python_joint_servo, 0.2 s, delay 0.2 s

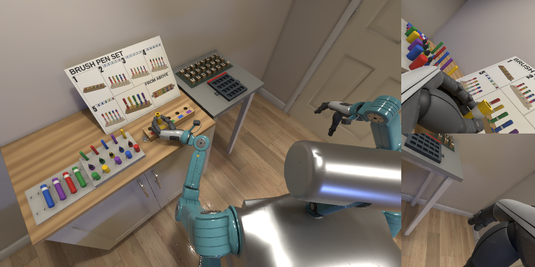R joints 75 53 -20 127 66 -115 46, 484 -296 140, 0 0 -100, 100 0 0, 96, tips 15 -12 123, 21 106 124, 4 106 125. L joints 33 12 -14 110 -68 -85 146, 591 400 77, 90 44 1, 44 -90 1, 13, tips 15 -32 125, 21 -60 125, 5 -60 125. Torso joints 178. Base. Camera 53 309 742, 56 -11 -82, -10 -99 6
right.servo_j([1.304, 0.933, -0.346, 2.222, 1.155, -2.008, 0.797])
right.gripper.move(0.096)
right.move_thumb(0.015, -0.012, 0.123)
right.move_index(0.021, 0.106, 0.124)
right.move_middle(0.004, 0.106, 0.125)
left.servo_j([0.576, 0.208, -0.238, 1.919, -1.188, -1.477, 2.557])
left.gripper.move(0.013)
left.move_thumb(0.015, -0.032, 0.125)
left.move_index(0.021, -0.060, 0.125)
left.move_middle(0.005, -0.060, 0.125)
torso.move(0.178)
base.move(0.000, 0.000, 0.000)

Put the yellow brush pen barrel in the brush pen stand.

left.servo_j([0.573, 0.207, -0.238, 1.916, -1.189, -1.475, 2.561])
left.gripper.move(0.000)
left.move_thumb(0.016, -0.039, 0.123)
left.move_index(0.021, -0.056, 0.124)
left.move_middle(0.005, -0.058, 0.124)
